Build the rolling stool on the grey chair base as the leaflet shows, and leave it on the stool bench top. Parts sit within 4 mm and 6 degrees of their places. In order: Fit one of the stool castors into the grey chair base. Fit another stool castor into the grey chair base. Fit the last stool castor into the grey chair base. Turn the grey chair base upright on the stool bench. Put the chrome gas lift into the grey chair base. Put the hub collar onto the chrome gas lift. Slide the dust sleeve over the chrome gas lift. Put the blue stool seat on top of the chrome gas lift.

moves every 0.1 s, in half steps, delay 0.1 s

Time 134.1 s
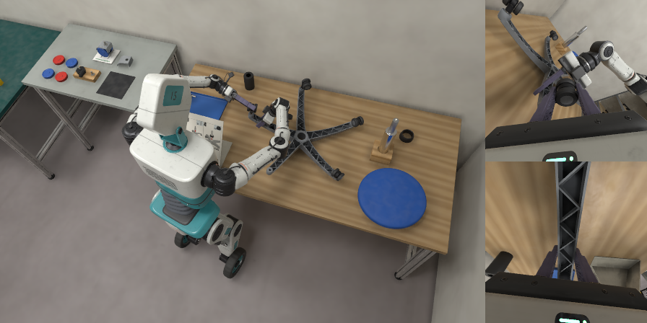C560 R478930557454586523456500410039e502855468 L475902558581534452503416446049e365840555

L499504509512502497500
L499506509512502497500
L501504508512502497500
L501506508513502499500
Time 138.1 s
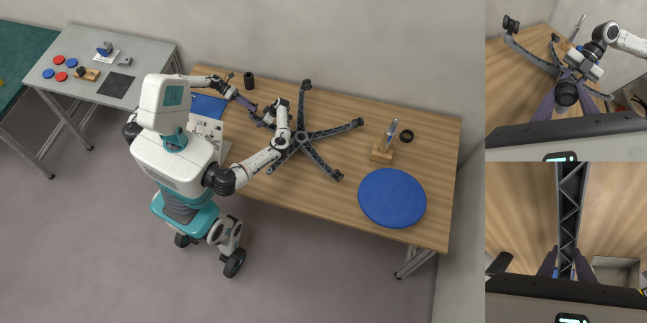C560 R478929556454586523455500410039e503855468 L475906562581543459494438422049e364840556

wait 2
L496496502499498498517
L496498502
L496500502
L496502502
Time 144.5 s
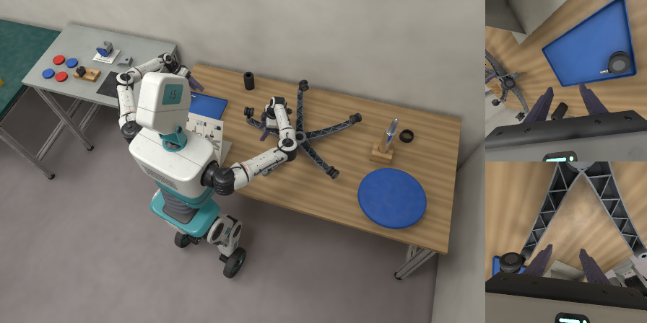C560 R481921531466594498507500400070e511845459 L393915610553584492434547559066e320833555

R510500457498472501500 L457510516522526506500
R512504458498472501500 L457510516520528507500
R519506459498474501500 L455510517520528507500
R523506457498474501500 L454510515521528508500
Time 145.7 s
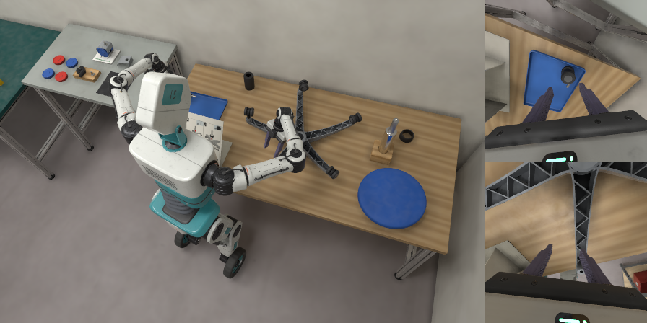C560 R493923502473594478564500423070e519844444 L362922619535593502486503599066e313835552

R520506465499478498500 L511546504
R516504471498484501500 L518546501
R509502481498490501500 L513534501
R505500491500494500500 L506518499
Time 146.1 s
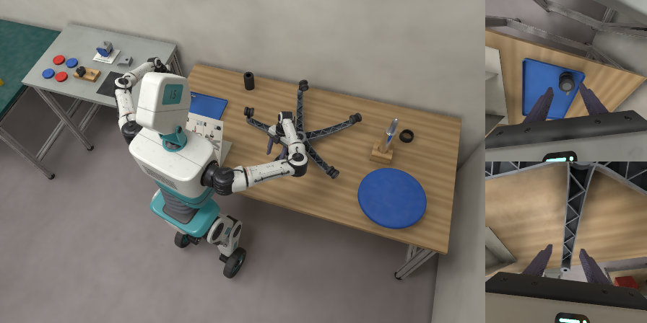C560 R497924494477594473576500435070e520843440 L363932620534594503490501600066e317840553

L501506502
R500500500
hold
hold
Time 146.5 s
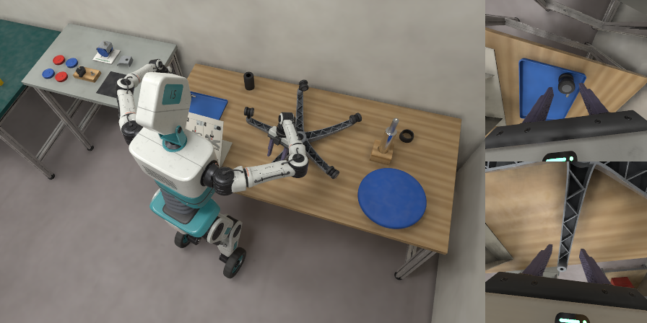C560 R498924493478594473577500437070e521843439 L364934621534594503490500599066e318841554

R499502498
R499506498 L500504500
R494516496 L503514501
R490526491500502500500 L505522502500502500500
R488536488 L510530502
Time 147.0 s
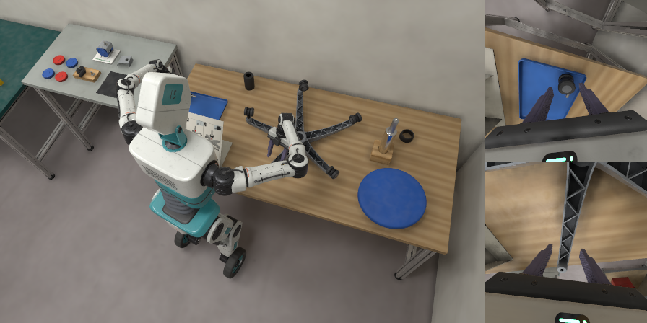C560 R497926493478594473577500437070e521844439 L364935621534594503490500599066e319842554

R487542486e499510498 L512538503
R486544487 L514540503
R489540489 L513538501
R491536489 L512532502
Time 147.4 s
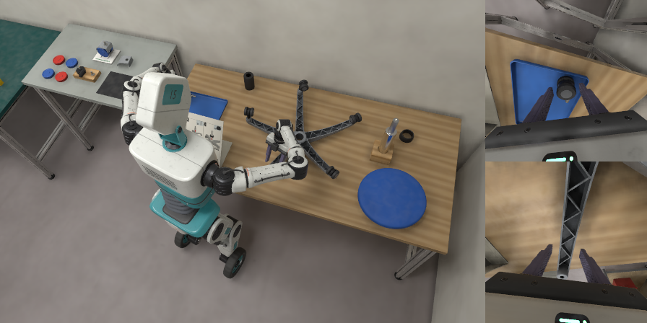C560 R494935490478594473577500436070e520847438 L366943621534594503491501600066e325848555

R493530490 L509524501
R495520493 L504514500
R497510497 L501508502
L501502502
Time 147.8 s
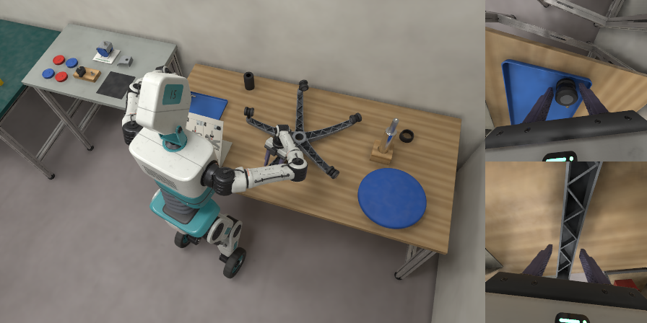C560 R493941488478594473577500436070e520850437 L368949621534594503491501600066e329852555

hold
hold
L500500500
R502500499500502500460 L500500500502500499460
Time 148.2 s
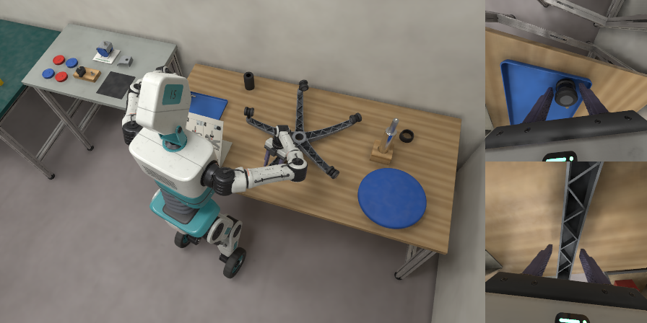C560 R493941488478594473577500436070e520850437 L368949621534594503491500600066e329852555

R502500499500502500460 L500500500500500500460
R500500500500500500460 L500500500500500500460
hold
R500500500500500500460 L498500501500500500460
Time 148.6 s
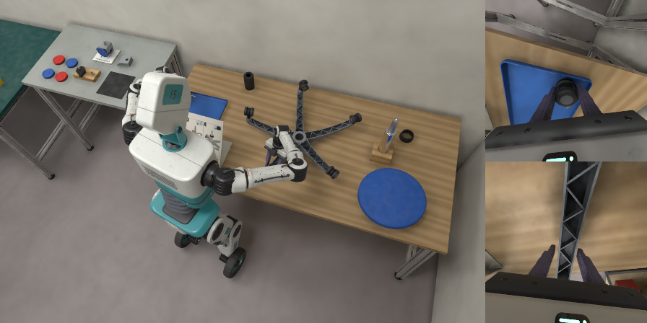C560 R493941488477594473576500435045e520850437 L369949621534594503491500600049e329852554

R500500500500500500462 L498500501500500500490
L500500500500500500490
L500500500500500500490
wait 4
R498500501 L502492499
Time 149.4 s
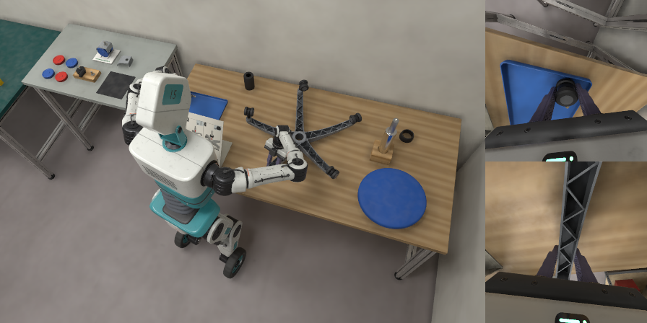C560 R493941488478594473576500435038e520850437 L368949621534594503491500600049e329852554

L502478499e486474504
R493500505500504500500 L500452500
R489500509500506500500 L498428501
R482500514500510500500 L500414500
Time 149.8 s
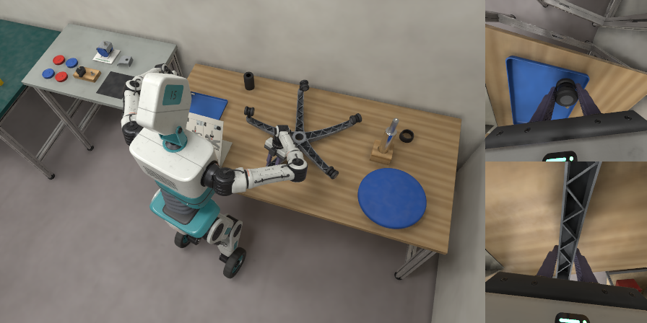C560 R492941488477594474575500434038e520851437 L369941621534594504491500600049e326847555

R478500520500514500500 L502414499
R473500524500518500500 L509428496495494498500
R472502525500518500500 L518446492492486497500
R472502527500518500500e493500518 L529466487487480495500
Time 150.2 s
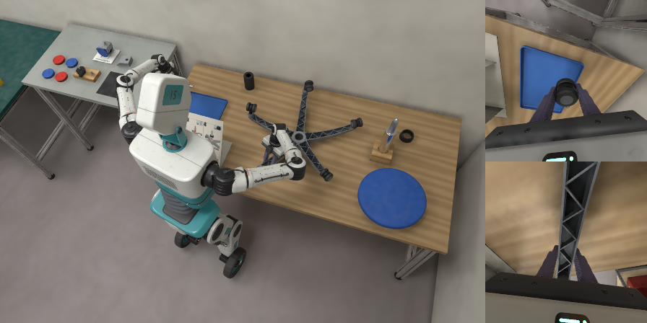C560 R487941493474594476567500426038e519852440 L370924621535594503487502599049e319837554

R473502529500518500500 L539480485483474492500
R473502529500518500500 L548488484481470491500
R474502531500518500500 L549488483480470489500
R477504532500518500500 L547488482481470491500
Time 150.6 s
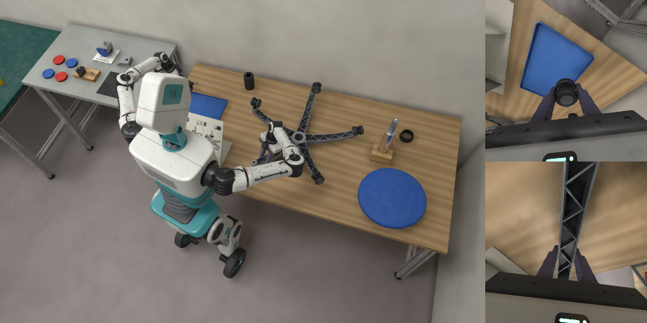C560 R481942500471594481555500416038e517852444 L379920618540592498468516593049e320834555

R477504534501518502500 L542492482481470491500
R477502534501518502500 L542492482479472492500
R480502535500516500500 L543490479477472492500
R484502533500516500500 L544488481478472494500
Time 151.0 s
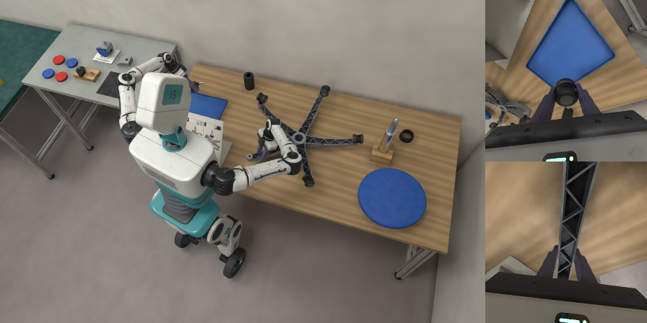C560 R476942508468594486539500408038e515854449 L390917613547588493447534578049e323834556

R486502534500516500500 L540486483478472494500
R488502533500516500500 L540488481478472494500
R489500535501516502500 L538490482478474494500
R489500535501516502500e492498521 L540488481476474495500
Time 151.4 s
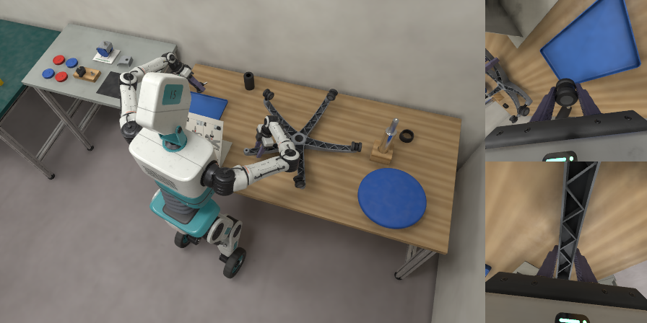C560 R473942516466594490526500404038e512855453 L399914609553584489434549558049e325834556

R490498537501518502500e495496513 L539488479476474495500e512492503
R491496539501518502500 L539486479475474498500
R492492538500518504500 L540484483475474498500
R496490537500520504500 L540486481475474498500
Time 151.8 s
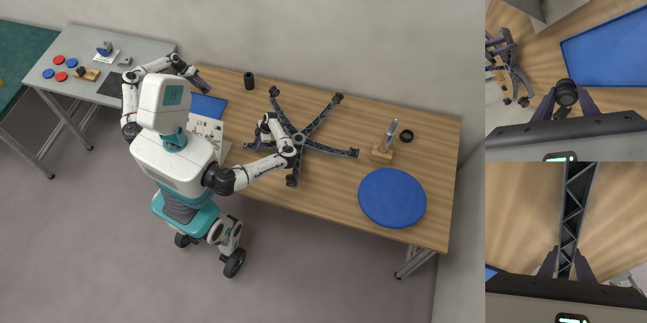C560 R471941523464593494514500401038e511855456 L407912605557581485427558536049e327833557

R499488538500520504500 L537488480473474498500
R501486537502520504500 L536488478473474498500
R502486536502522504500 L537488475473476498500
R502486536500522504500 L535488476473476498500
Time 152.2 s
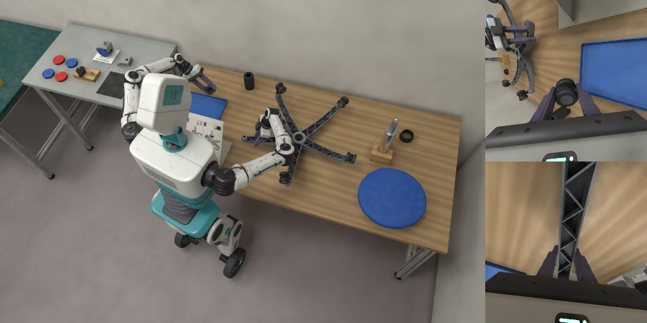C560 R470939532460592500502500400038e508856460 L415909601561577481423563508049e330832557

R504488535500522504500 L534488477473476498500
R507488536500524504500 L532490478471476499500
R509486535500526504500 L532488478472478501500
R510488535499526503500 L532490478472478501500
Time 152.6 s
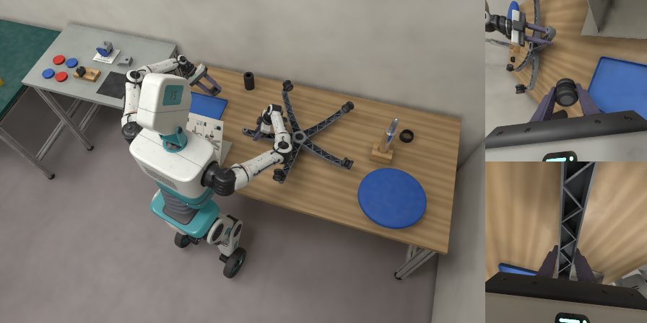C560 R471936541456590507486500401038e505856464 L424907595566572476424561477049e333832558

R512488534499524503500 L533488480472478501500
R514488533500524504500 L530490478472480501500
R516488532500524504500e496490506 L529490477470480502500
R520488531500526504500 L531490476470478502500
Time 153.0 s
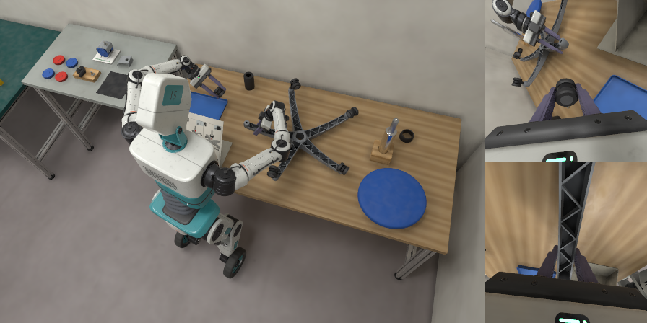C560 R473933548455588513474501403038e503856466 L430905591569567472429554455049e335832558

R522488530499526503500 L530490478471478504500
R522490525499524503500 L528490479471480504500
R519490524501522502500 L529490477469482504500
R518492516499518503500 L530492474469482504500
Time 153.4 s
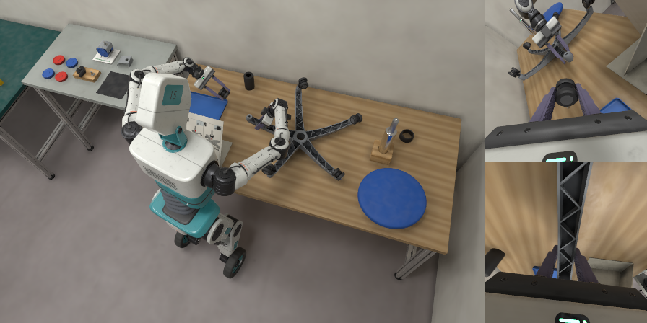C560 R476931555454587520461501408039e502855468 L436903587572562469437539433049e337832558

R513494510497514503500 L529490477469480504500
R510498502 L527490477469480504500
L528490479469482504500
L526492480470484506500
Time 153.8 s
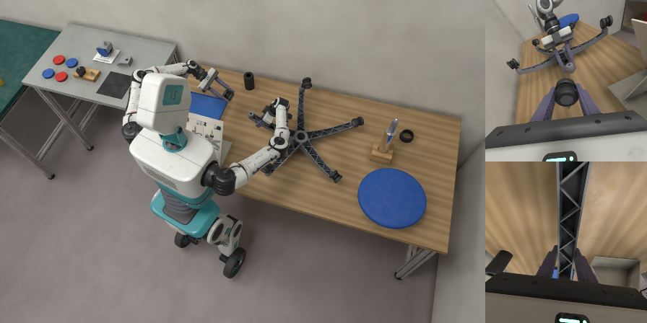C560 R478929557454586523457501410039e501855469 L444901581575556464448516416049e341833558

R506502498 L524492479470484506500
L523490477468484507500
L525492476468484507500e516496502
L527492476468484507500
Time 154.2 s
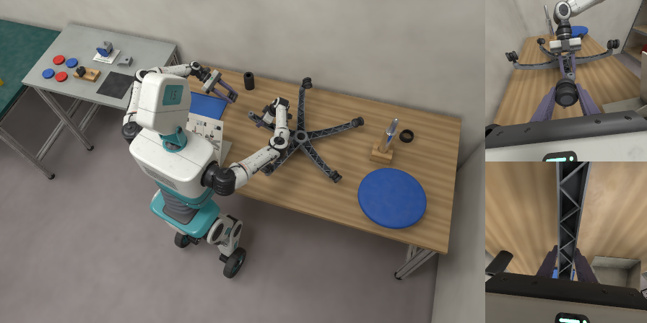C560 R478930557454586523457501410039e501855469 L448899577576552461457495410049e343833559

L525492476468484507500
L523494477468484507500
L523494477466484508500
R505500496498506501500 L523494477467486510500
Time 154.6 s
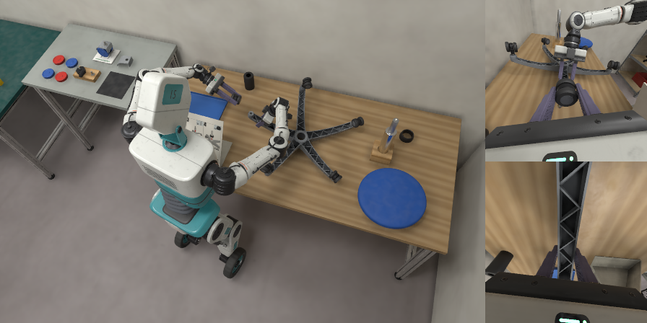C560 R478930557455586523456501410039e501855469 L453898571578547459470470409049e346833559

L523494477467488510500
R505502496 L523492477467486510500
L522492480469486509500
L520492481469488509500
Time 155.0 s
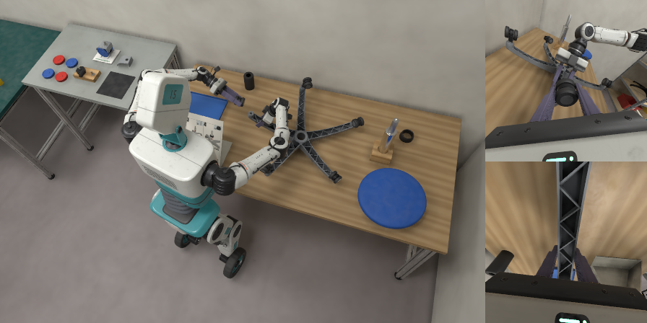C560 R478929557455586524456502410039e501855468 L459897566579541455484443419049e350834558

L520494481469488509500
L520494481467488510500
L519494479467488510500
L520494481470490511500
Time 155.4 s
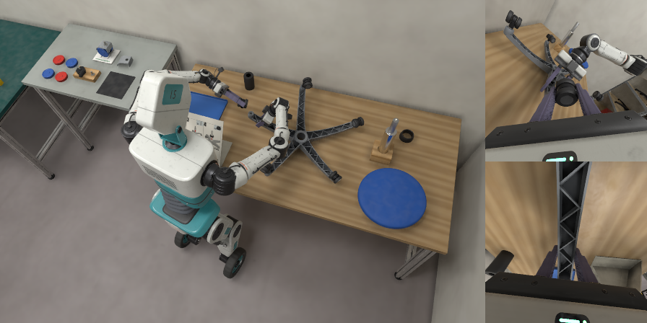C560 R478929557455586524456502410039e501855468 L463896561581536453496424435049e352835558

L519496483472490510500
L512496488481494506500
L506498493490498502500
hold
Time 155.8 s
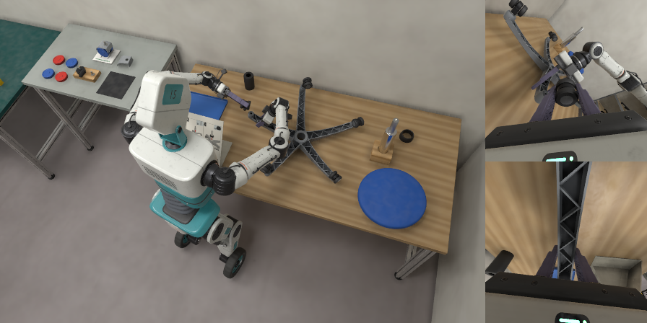C560 R478929557455586524456502410039e501855468 L466895558581533452503415448049e354835558

hold
L500500500500498500500
hold
L500498500500500500500
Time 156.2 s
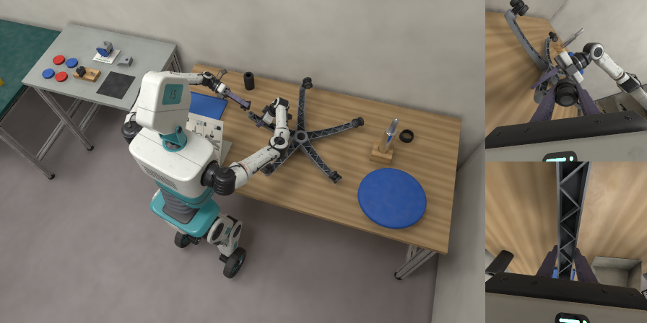C560 R478929557455586524456502410039e501855468 L466895558582533452504415448049e354835558

hold
hold
L502500499
L504500498
L512502497498500501500
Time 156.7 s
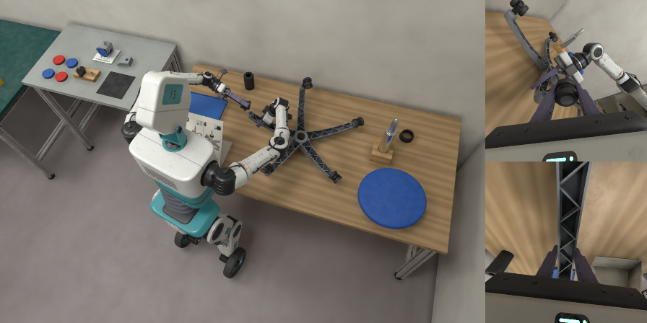C560 R478929557455586524456502410039e501855468 L466895558581533452504415448049e354835558

L519506498496500502500
L523508499496500500500
L525510498496500500500
L523512497496498502500
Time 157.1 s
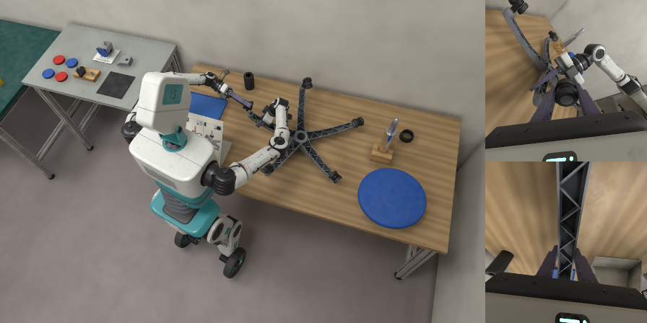C560 R478930557455586524456502410039e501855468 L470896558581532451504413450049e359837557

L518510497498498501500
L510508498
L504504500
L503500501
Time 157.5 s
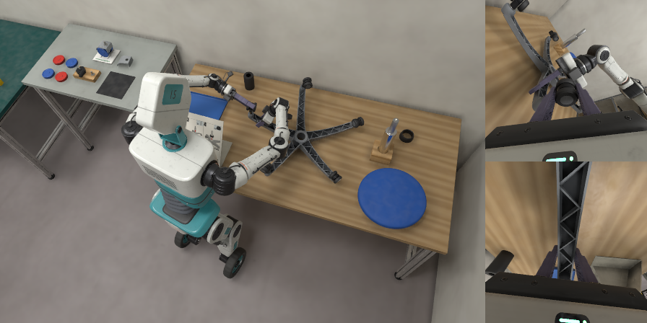C560 R478929557455586524456502410039e501855468 L474899557581532451505413452049e363840556

hold
hold
L500500500
hold
hold
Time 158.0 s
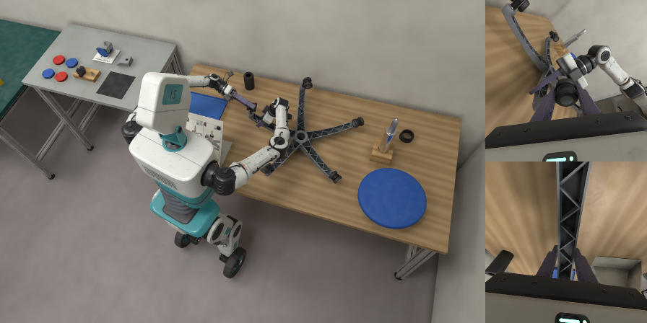C560 R478929557455586524456502410039e501855468 L474899557581532451505413452049e363840556

L499502498
L500504500
L498506501
L498504501
L498506501
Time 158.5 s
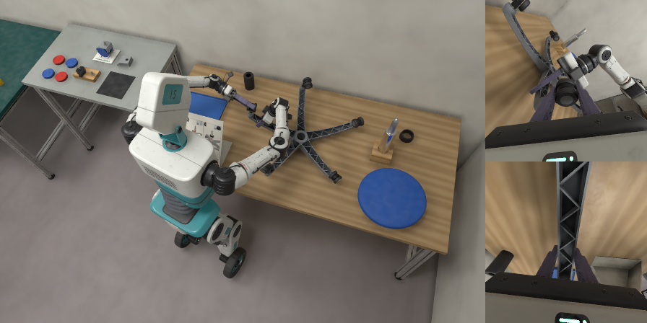C560 R478930557455586524456502410039e501855468 L474900557581532451505413452049e363841556

L500506500
L499508498
L500506500
hold
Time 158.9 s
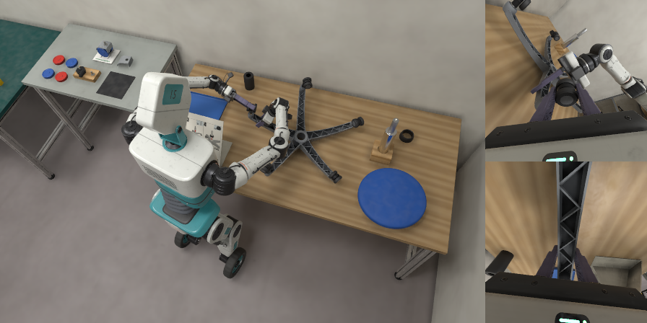C560 R478930557455586523456502410039e501855468 L474901557581531451505413452049e363842556

hold
hold
L499500503
L500500504502502499500
L501500506506502499500
